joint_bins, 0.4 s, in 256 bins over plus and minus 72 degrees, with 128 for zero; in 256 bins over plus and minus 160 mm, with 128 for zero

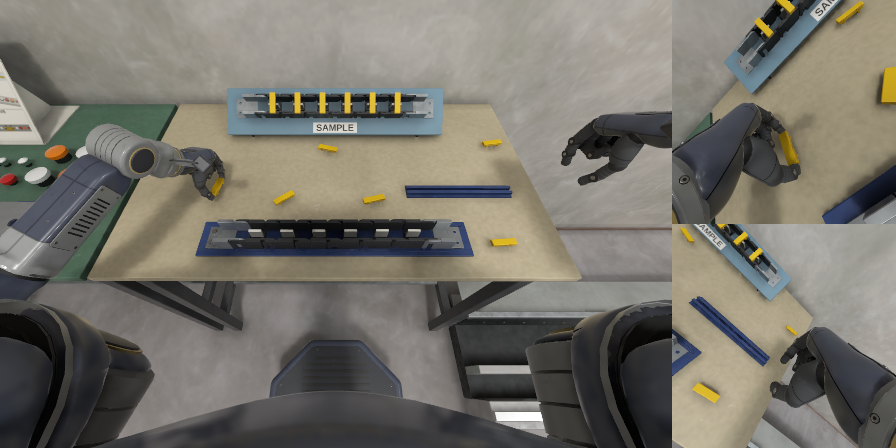R joints 97 99 -78 96 106 -64 -9, 433 -440 1030, 0 0 -100, 99 17 0, 19, tips 15 23 124, 15 70 125, 7 43 74, -10 40 66, -22 39 59. L joints 71 68 -82 101 58 -66 18, 517 300 885, 0 0 -100, -99 16 0, 32, tips 15 -14 125, 15 -80 126, 6 -43 71, -10 -40 63, -21 -39 57. Torso joints 524. Base. Head 0 58. Camera 102 0 1371, 53 0 -85, 0 -100 0

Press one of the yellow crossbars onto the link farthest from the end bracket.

128 128 128 128 128 128 128 50 128 128 128 128 128 128 128 128 128 128 128 128 128 128 128 126 137 134 151 129 108 157 46 128 127 127 128 129 128 128 128 126 128 128 126 128 128 126 129 128 128 128 128 128
